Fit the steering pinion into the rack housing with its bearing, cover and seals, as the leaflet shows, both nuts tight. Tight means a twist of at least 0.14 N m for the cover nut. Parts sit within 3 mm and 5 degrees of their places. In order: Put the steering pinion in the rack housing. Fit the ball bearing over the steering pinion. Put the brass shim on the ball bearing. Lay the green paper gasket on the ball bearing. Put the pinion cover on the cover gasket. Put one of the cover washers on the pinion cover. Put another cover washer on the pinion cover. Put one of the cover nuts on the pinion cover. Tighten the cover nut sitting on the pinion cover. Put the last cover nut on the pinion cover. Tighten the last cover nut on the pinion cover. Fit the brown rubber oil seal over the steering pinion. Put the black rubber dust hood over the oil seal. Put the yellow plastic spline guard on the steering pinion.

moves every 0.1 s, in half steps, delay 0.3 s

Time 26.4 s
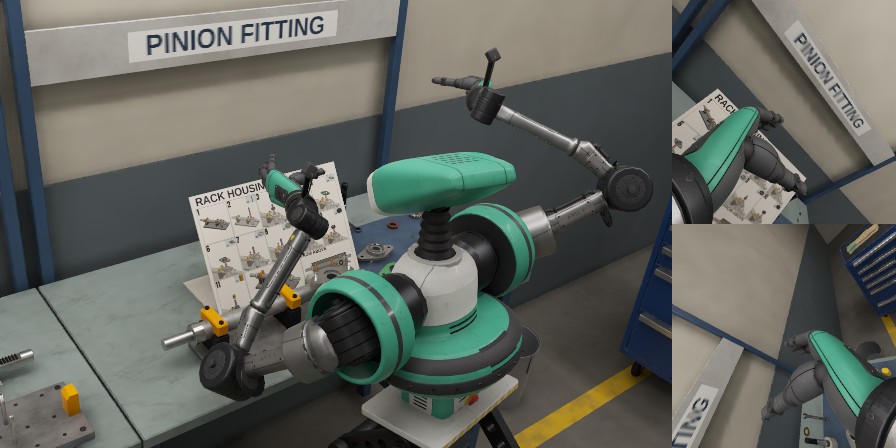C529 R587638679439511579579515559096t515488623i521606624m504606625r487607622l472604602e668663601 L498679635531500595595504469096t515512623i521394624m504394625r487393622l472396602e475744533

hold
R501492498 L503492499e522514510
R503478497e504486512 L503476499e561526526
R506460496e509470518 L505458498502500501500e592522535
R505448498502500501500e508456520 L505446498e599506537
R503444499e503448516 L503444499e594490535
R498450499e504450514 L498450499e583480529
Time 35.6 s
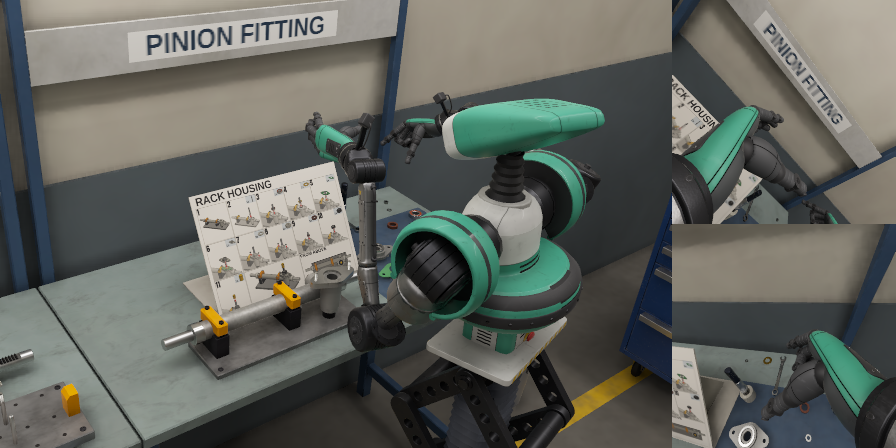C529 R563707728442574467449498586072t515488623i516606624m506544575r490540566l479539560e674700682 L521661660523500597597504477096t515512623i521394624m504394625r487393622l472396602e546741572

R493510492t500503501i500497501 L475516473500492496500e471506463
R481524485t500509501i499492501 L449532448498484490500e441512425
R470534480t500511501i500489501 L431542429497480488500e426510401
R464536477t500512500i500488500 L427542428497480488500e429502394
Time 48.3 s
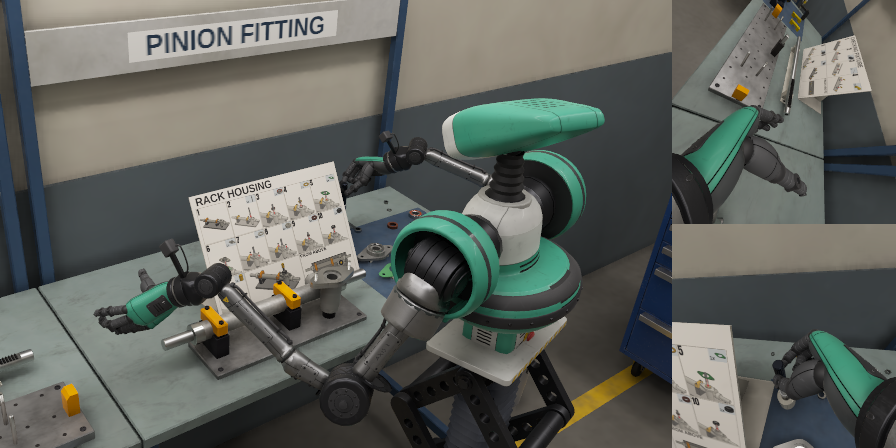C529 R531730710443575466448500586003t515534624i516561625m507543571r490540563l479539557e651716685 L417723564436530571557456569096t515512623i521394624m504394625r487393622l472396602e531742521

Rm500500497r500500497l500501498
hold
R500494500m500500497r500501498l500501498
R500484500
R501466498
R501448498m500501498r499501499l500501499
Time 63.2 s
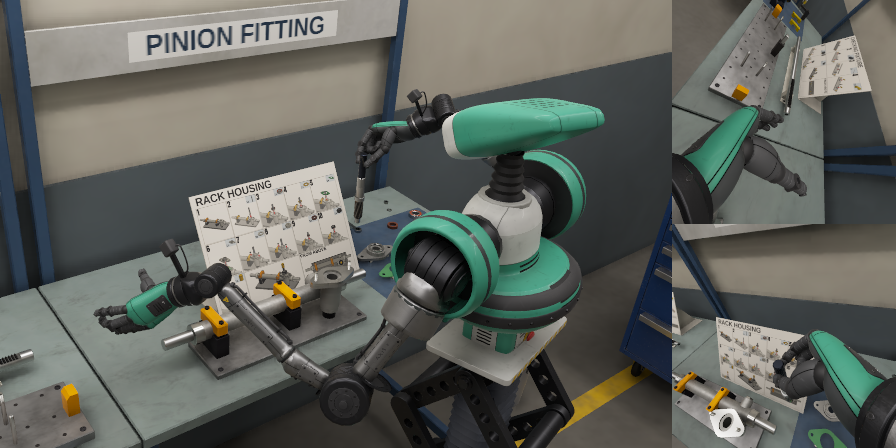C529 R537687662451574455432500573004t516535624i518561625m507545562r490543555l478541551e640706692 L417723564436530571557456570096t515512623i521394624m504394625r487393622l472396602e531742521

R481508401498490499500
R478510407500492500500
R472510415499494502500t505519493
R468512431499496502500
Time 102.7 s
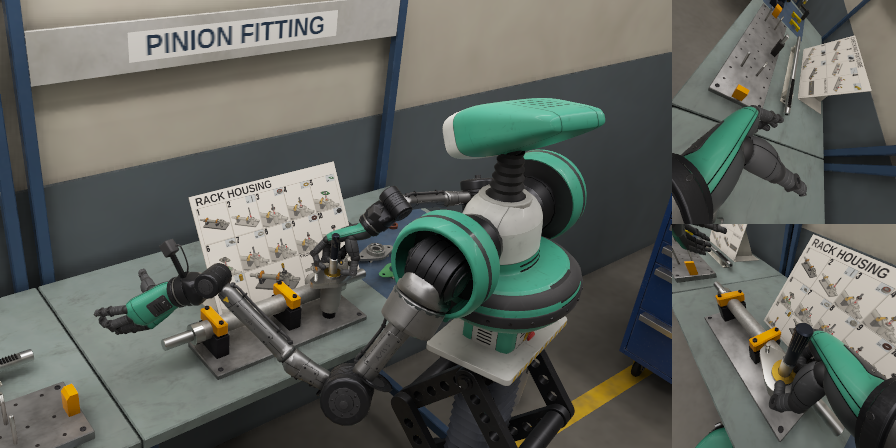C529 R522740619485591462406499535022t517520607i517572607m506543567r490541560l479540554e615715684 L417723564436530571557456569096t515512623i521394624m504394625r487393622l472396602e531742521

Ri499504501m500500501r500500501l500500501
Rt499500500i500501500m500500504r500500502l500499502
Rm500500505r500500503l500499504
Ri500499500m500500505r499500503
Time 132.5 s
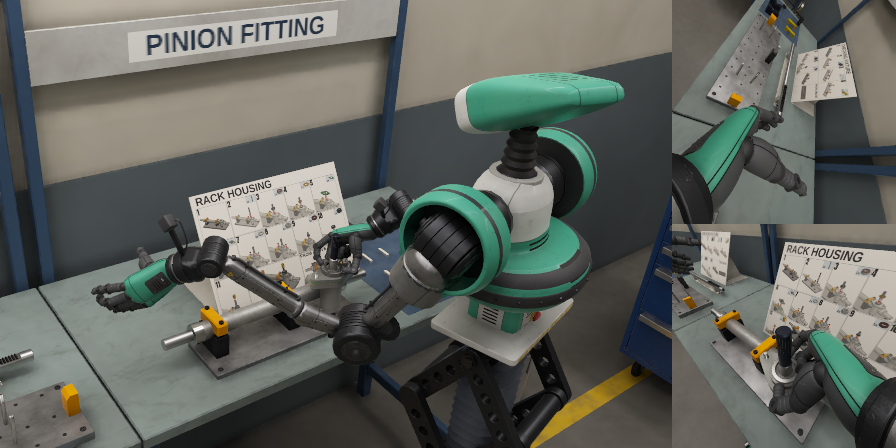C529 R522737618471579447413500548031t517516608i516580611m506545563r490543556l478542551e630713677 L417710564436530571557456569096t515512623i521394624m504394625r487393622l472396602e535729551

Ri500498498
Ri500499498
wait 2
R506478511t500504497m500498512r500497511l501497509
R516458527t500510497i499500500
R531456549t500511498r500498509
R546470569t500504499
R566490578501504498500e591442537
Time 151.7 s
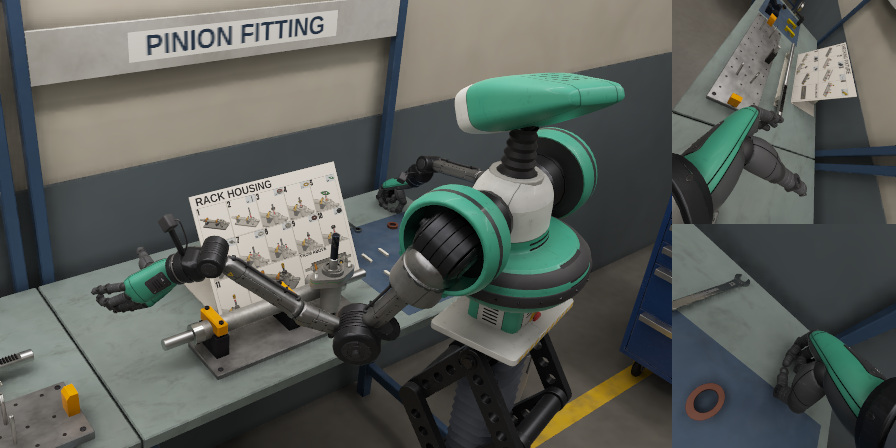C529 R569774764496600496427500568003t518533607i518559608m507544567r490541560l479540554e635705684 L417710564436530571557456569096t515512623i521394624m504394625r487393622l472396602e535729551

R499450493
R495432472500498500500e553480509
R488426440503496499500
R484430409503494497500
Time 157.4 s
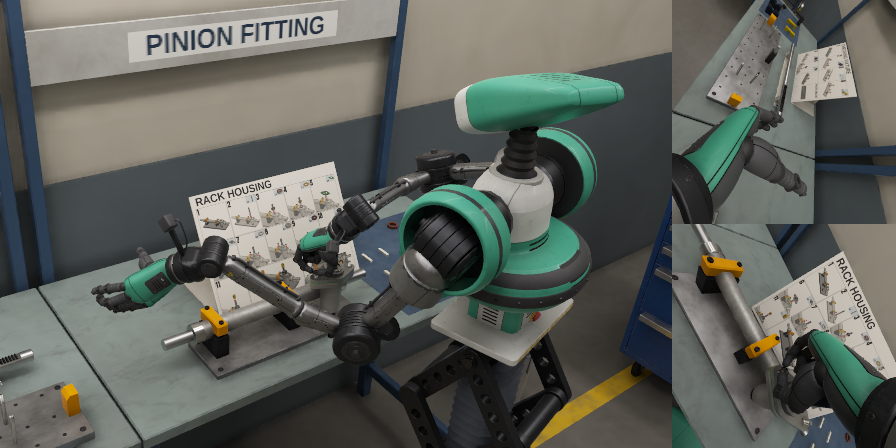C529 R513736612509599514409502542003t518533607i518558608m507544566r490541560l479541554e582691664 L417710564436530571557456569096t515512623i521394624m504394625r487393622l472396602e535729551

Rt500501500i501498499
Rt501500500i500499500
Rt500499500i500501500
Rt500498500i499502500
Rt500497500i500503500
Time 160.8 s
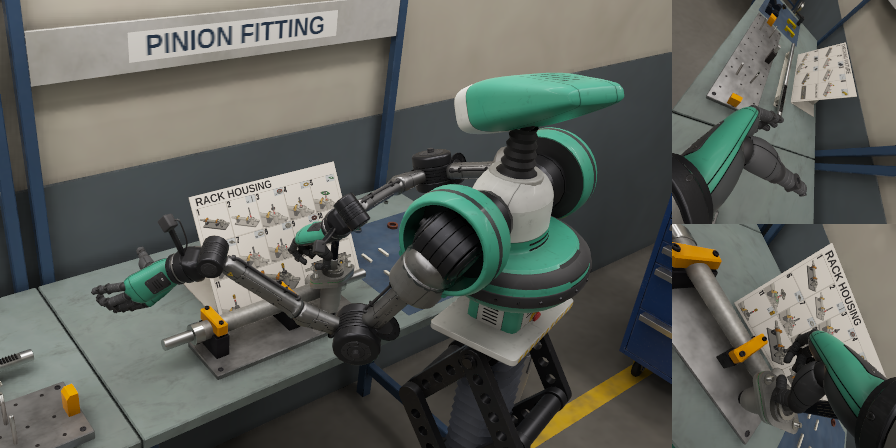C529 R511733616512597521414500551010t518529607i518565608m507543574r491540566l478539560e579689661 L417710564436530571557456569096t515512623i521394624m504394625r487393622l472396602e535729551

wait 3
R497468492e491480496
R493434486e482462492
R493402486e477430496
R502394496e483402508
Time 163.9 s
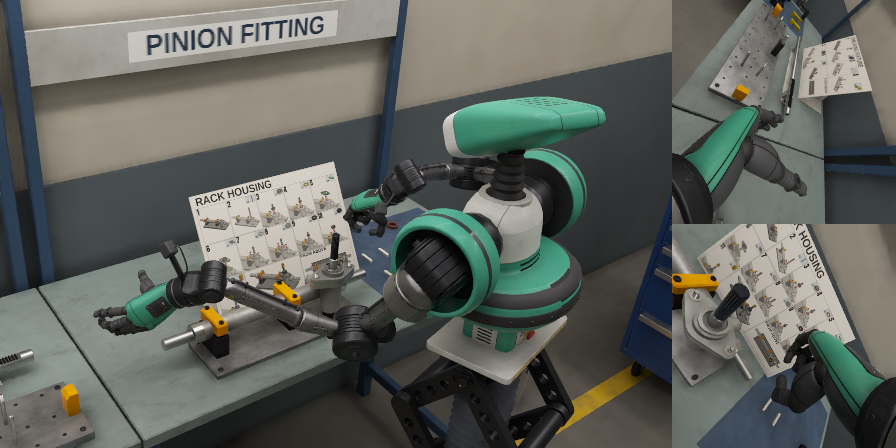C529 R542725644512597520413500550010t518529607i518565608m507543574r491540566l478539560e607699688 L416724564436530571557456569096t515512623i521394624m504394625r487393622l472396602e535739564

hold
hold
R505508528e529488518
R509516557e561486530
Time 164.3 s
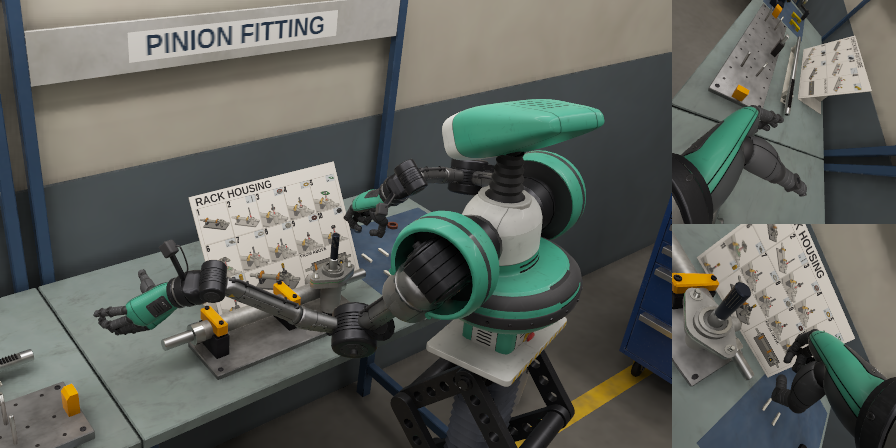C529 R542725644511597520413500550010t518529607i518565608m507543574r491540566l478539560e606703687 L417724564436530571557456569096t515512623i521394624m504394625r487393622l472396602e535739567

R517524589e594488534
R521528604e611490530
R522530613499498502500
R521532615
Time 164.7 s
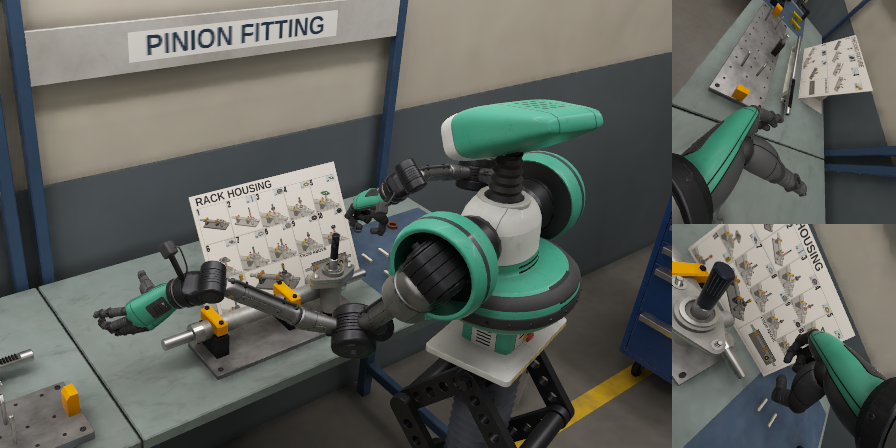C529 R543727651512597520413500550010t518529607i518565608m507543574r491540566l478539560e612701690 L416724564436530571557456569096t515512623i521394624m504394625r487393622l472396602e535739567

R521530615
R521530615
R521530615
R520532616
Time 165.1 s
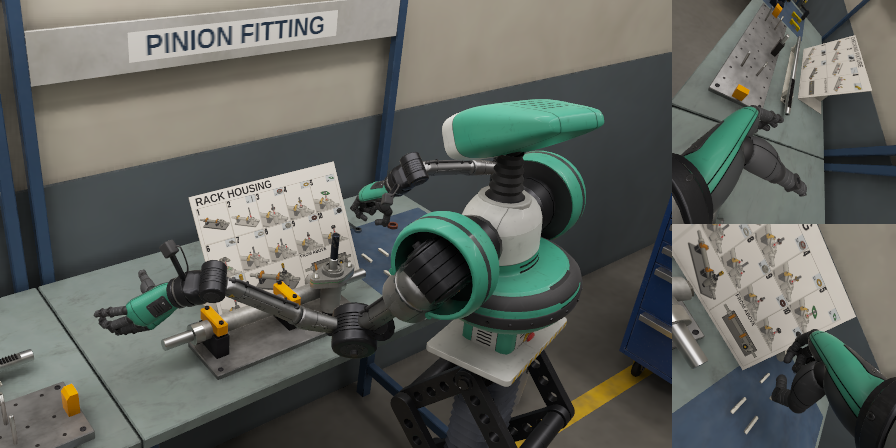C529 R548733674511597520413500549010t518529607i518565608m507543574r491540566l478539560e634699695 L417724564436530571557456569096t515512623i521394624m504394625r487393622l472396602e535739566

R521532615499498502500
R521530615
R521530615
R521530615
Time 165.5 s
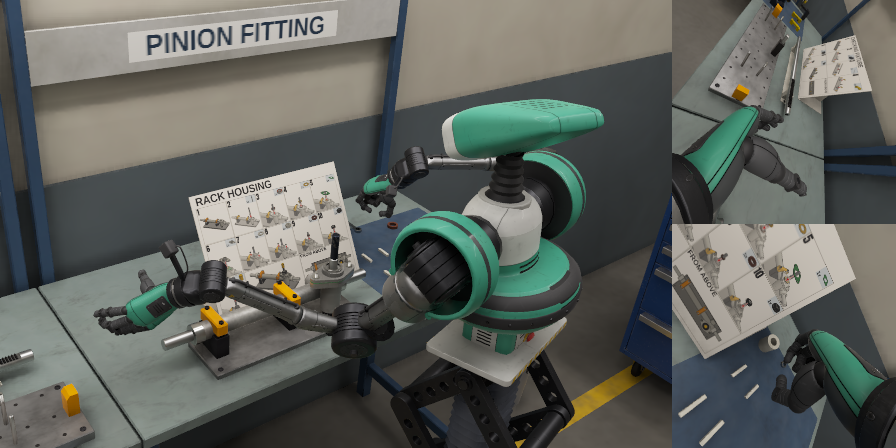C529 R552740697511597519413500549010t518529607i518565608m507543574r491540566l478539560e650695694 L417724564436530571557456569096t515512623i521394624m504394625r487393622l472396602e535739566

R519532614e507492499
R521532615
R521530615499498502500
R519532614
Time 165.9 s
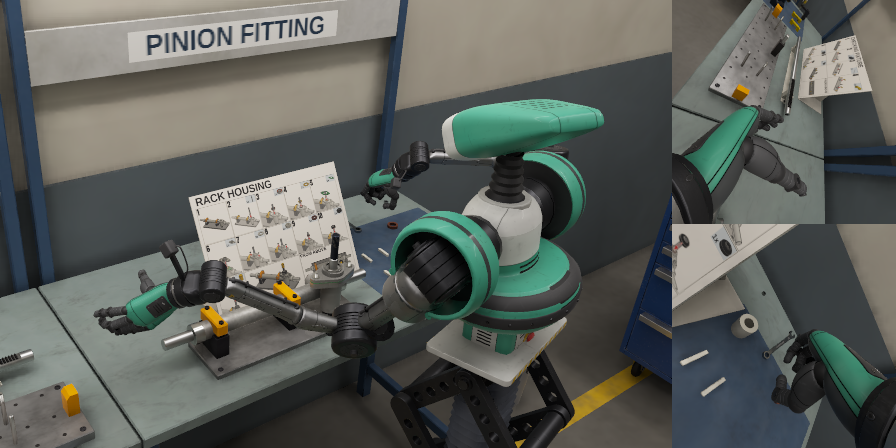C529 R557746720511598519412500548010t518529607i518565608m507543574r491540566l478539560e657693692 L417724564436530571557456569096t515512623i521394624m504394625r487393622l472396602e535739566

R518530616
R519532614
R519532614
R517532613
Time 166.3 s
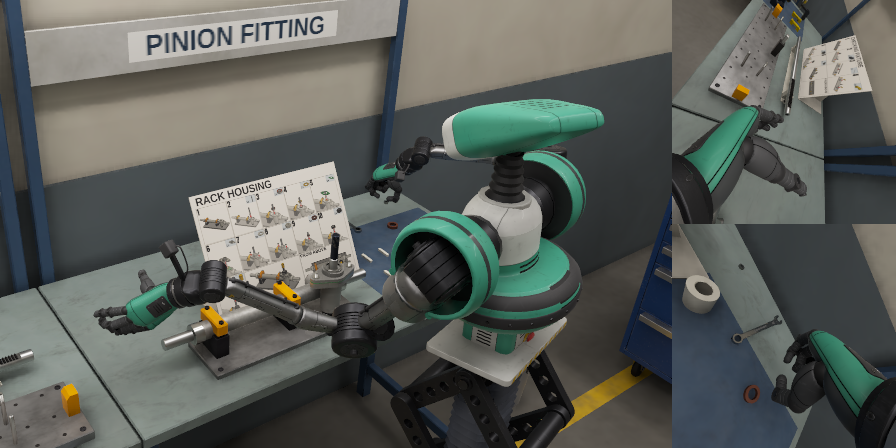C529 R561752743510598518412500547010t518529607i518565608m507543574r491540566l478539560e656693692 L417724564436530571557456569096t515512623i521394624m504394625r487393622l472396602e535739566

R516534610502498501500
R515538603
R510542570
R503542537
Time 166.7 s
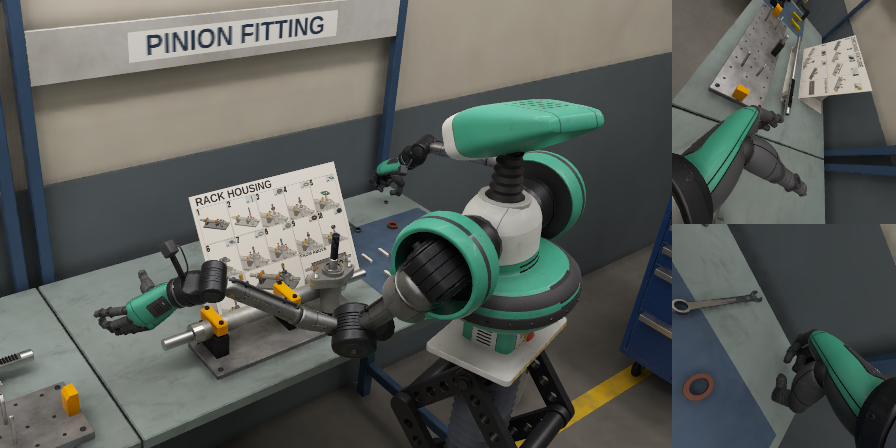C529 R566759767510598518412500547010t518529607i518565608m507543574r491540566l478539560e648697694 L417724564436530571557456569096t515512623i521394624m504394625r487393622l472396602e535739566

R499530513
R497514501500500500500
R498500499
hold
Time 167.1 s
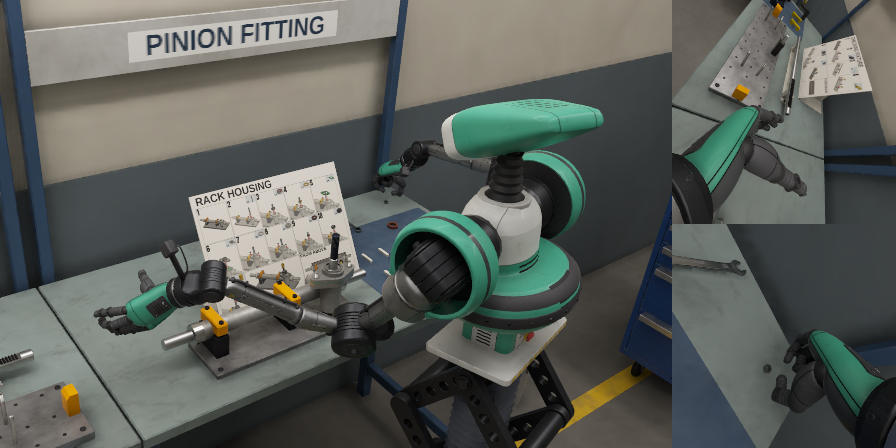C529 R568767780510598518412500547010t518529607i518565608m507543574r491540566l478539560e633702694 L416724564436530571557456569096t515512623i521394624m504394625r487393622l472396602e535739567

hold
hold
hold
R499500497
hold
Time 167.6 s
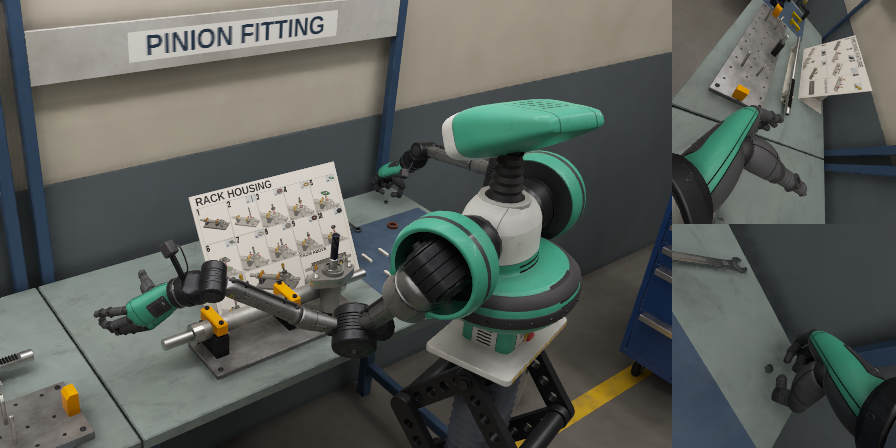C529 R568768780510598518412500547010t518529607i518565608m507543574r491540566l478539560e631703693 L417724564436530571557456569096t515512623i521394624m504394625r487393622l472396602e535739566

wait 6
R496512489
R496524480
R497530483
R499524493
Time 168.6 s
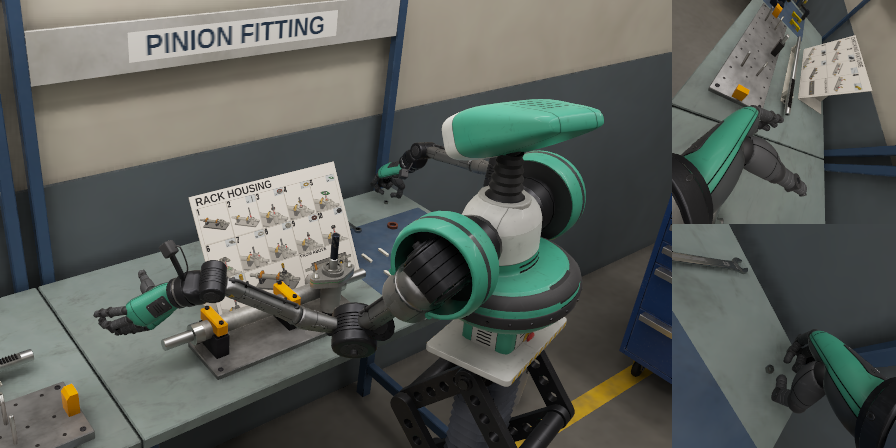C529 R568768779510598518412500547010t518529607i518565608m507543574r491540566l478539560e631703693 L417724564436530571557456569096t515512623i521394624m504394625r487393622l472396602e535739566

R499514497
hold
R501502498i499500500
hold
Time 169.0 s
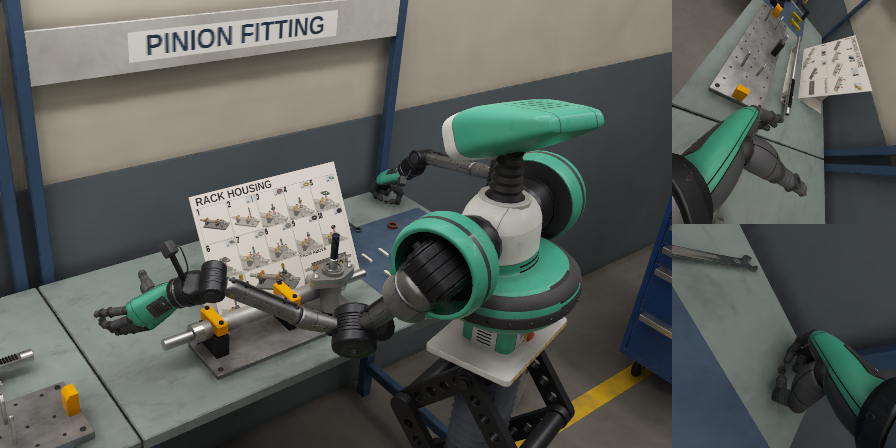C529 R567773777510598519412500547010t518529607i518565608m507543574r491540566l478539560e632705693 L417724564436530571557456569096t515512623i521394624m504394625r487393622l472396602e535739566

hold
R500496500
R500492500
hold
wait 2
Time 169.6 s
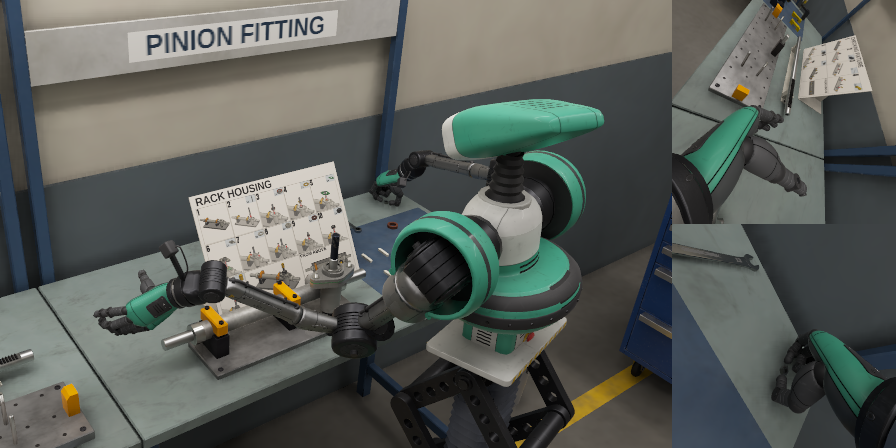C529 R567773776510598518412500547010t518529607i517565608m507543574r491540566l478539560e632705693 L417724564436530571557456569096t515512623i521394624m504394625r487393622l472396602e535739566

hold
R500498500
R502498501
R502496501
hold
R500498500
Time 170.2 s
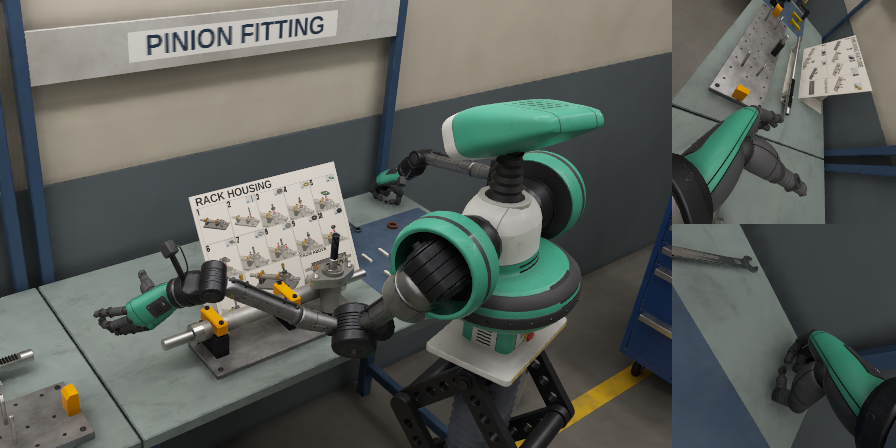C529 R567772776510598518412500547010t518529607i517565608m507543574r491540566l478539560e633705693 L417724564436530571557456569096t515512623i521394624m504394625r487393622l472396602e535739566

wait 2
Rt500503500i500497500
Rt500505500i501495500
Ri501495500
Ri501495500
Ri501495500
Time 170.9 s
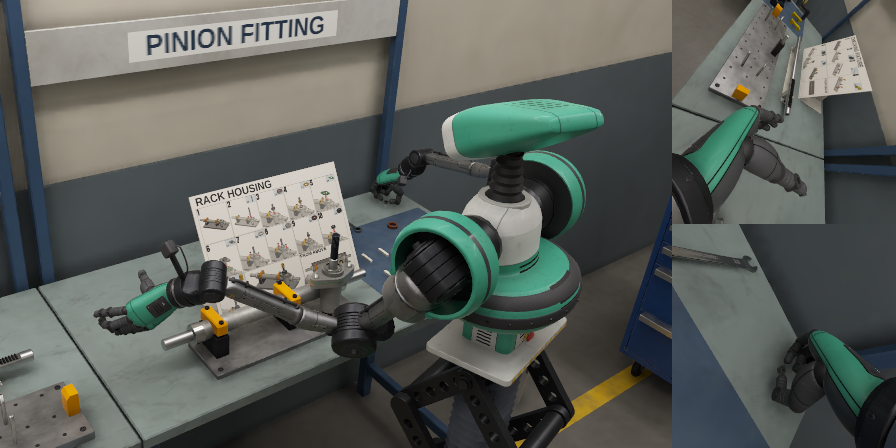C529 R567772777510598518412500547008t518530607i518564608m507543574r491540566l478539560e633704693 L417724564436530571557456569096t515512623i521394624m504394625r487393622l472396602e535739566

Rt500501500i500495500
Rt500502500i500497500
Rt500500499i500499499
Rt501503497i501497497m500500498r499501498l500500498
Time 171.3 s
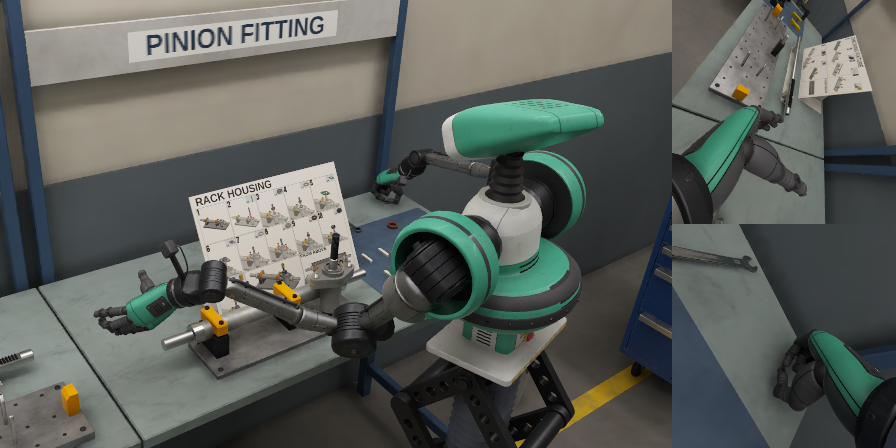C529 R567772777510598518412500547002t518534607i519558608m507543574r491540566l478539560e633704693 L417724564436530571557456569096t515512623i521394624m504394625r487393622l472396602e535739566

Rt501505496i501495496m500500497r500500497l501500497
Rm500500497
Rt500505498i500495499m500500497r500500497l501501497
Ri500497500m500500497r500500497
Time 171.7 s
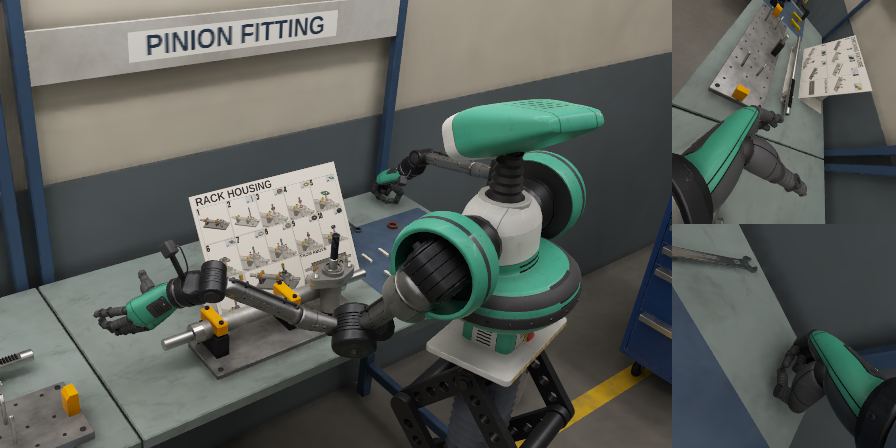C529 R567772777510598519412500547001t518534606i519556607m507543573r490540565l478539559e633704693 L417724564436530571557456569096t515512623i521394624m504394625r487393622l472396602e535739566

Rt499498503i499502503m499500504r500500503l500499503
Rt500502502i500500502l500499504
hold
Rt500504501
Rt500495500i499509501
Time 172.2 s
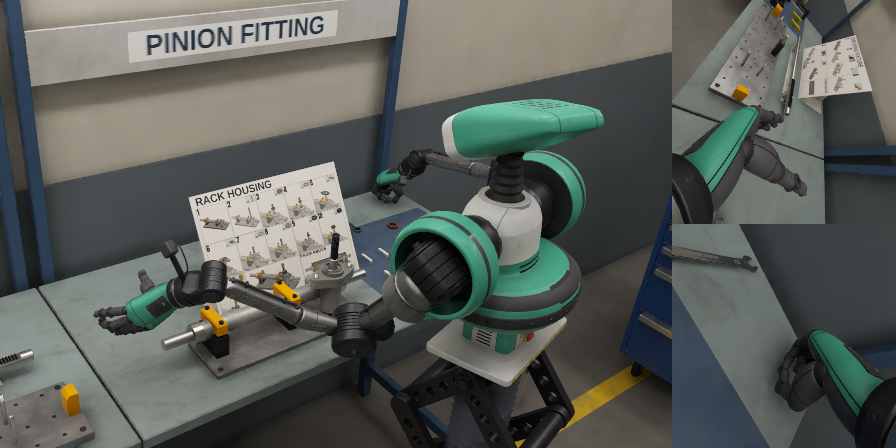C529 R567772777510598518412500547000t518538604i519551606m507543569r491540562l479540556e633704693 L417724564436530571557456569096t515512623i521394624m504394625r487393622l472396602e535739566

Rt500489501i498516500
Ri497518500
Ri497514500
Rt500498499i499503500
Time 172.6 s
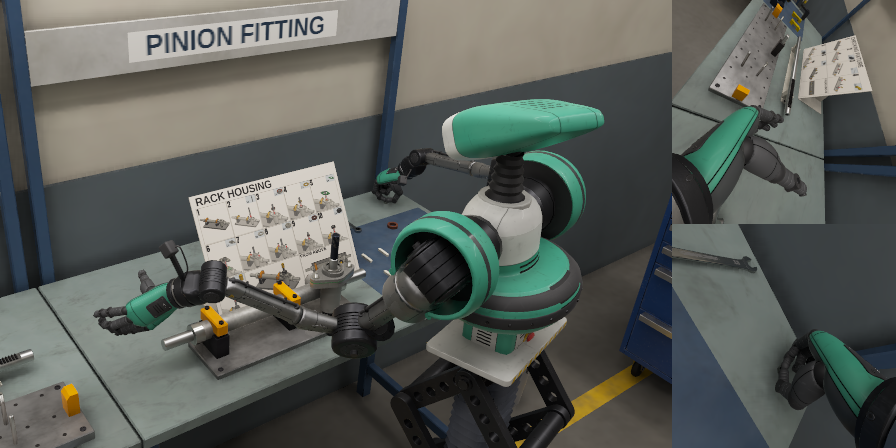C529 R567772777510598519412500547000t518540607i519552607m506543574r491540566l479539559e633704693 L417724564436530571557456569096t515512623i521394624m504394625r487393622l472396602e535739566

Ri500496500
hold
Ri501496500
Ri500498500
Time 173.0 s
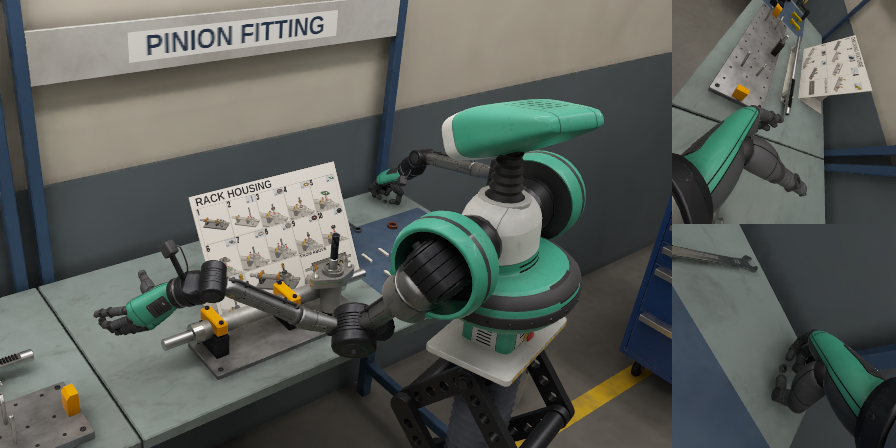C529 R567772777510598518412500547013t518529607i517571607m506543574r491540566l479539559e633704693 L417724564436530571557456569096t515512623i521394624m504394625r487393622l472396602e535739566

hold
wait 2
R502490505
R506480511
R507474514
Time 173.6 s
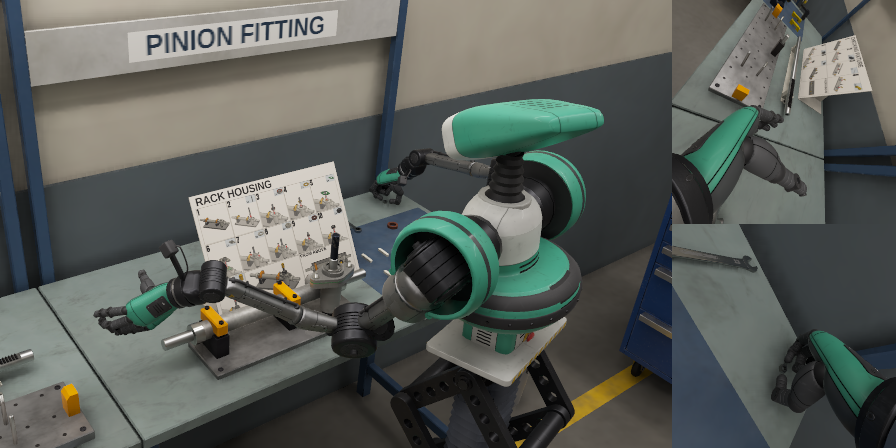C529 R567772777510598518412500547010t518529606i517566608m506543574r491540566l479539559e633704693 L417724564436530571557456569096t515512623i521394624m504394625r487393622l472396602e535739566

R508476512
R506484507
hold
hold
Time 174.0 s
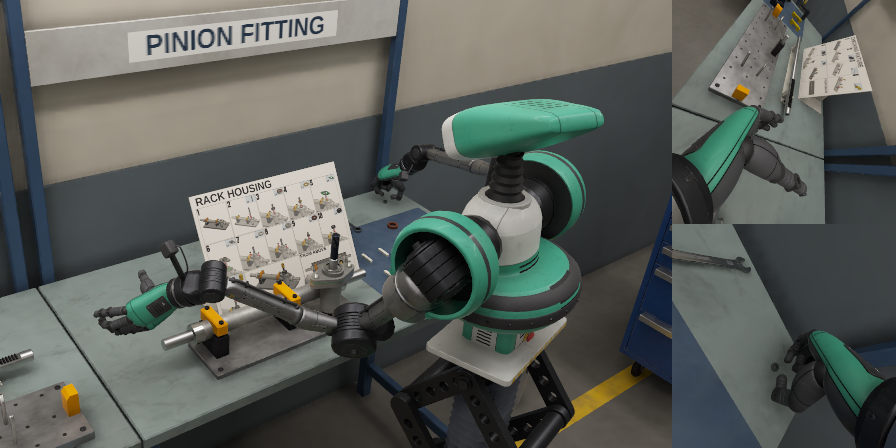C529 R568769778510598519412500547010t518529606i517566608m506543574r491540566l479539559e632703693 L417724564436530571557456569096t515512623i521394624m504394625r487393622l472396602e535739566

hold
hold
hold
hold
R500500500
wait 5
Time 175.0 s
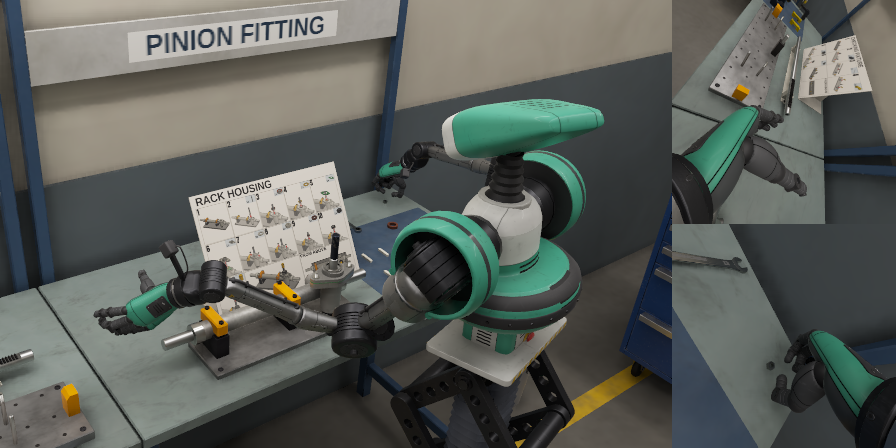C529 R569767779510598518412500547010t518529606i517566608m506543574r491540566l479539559e632703693 L417724564436530571557456569096t515512623i521394624m504394625r487393622l472396602e535739566

hold
R493514492e497498501
R485528484
R486532487
R494528493
hold
R500506500
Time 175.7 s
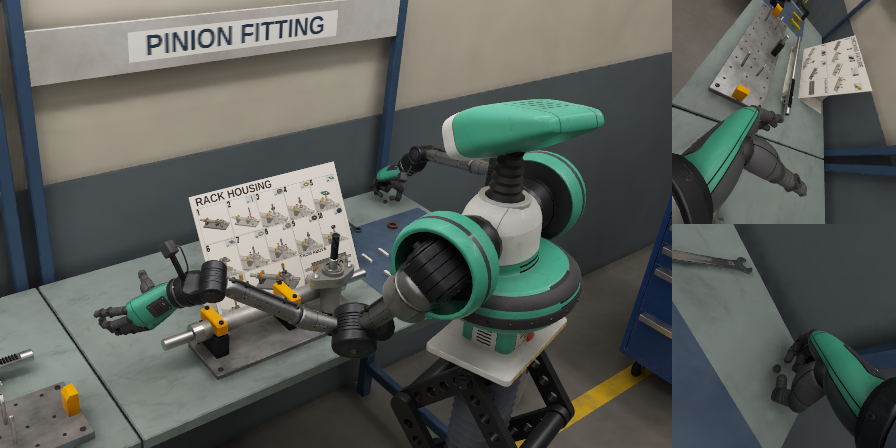C529 R567771778510598518412500547010t518529606i517566608m506543574r491540566l479539559e632703693 L417724564436530571557456569096t515512623i521394624m504394625r487393622l472396602e535739566

hold
hold
Ri500499501
R500498500
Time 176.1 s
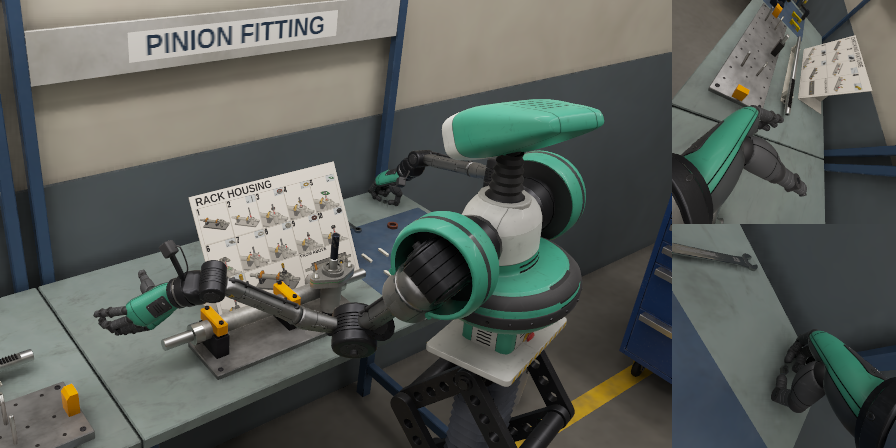C529 R567773777510598519412500547010t518529606i517566607m506543574r491540566l479539559e630704693 L417724564436530571557456569096t515512623i521394624m504394625r487393622l472396602e535739566

R500494500
R500494500
hold
hold
hold
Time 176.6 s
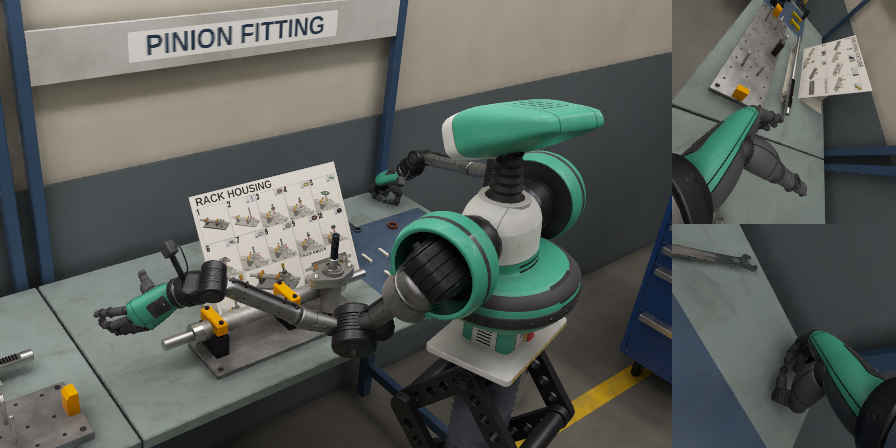C529 R566773777510598518412500547010t518529606i518565608m506543574r491540566l479539559e630704693 L417724564436530571557456569096t515512623i521394624m504394625r487393622l472396602e535739566

Rt500505501i501494500
hold
Rt500504500
Rt500502500i501494500
Ri500494500
Rt500501500i500497500
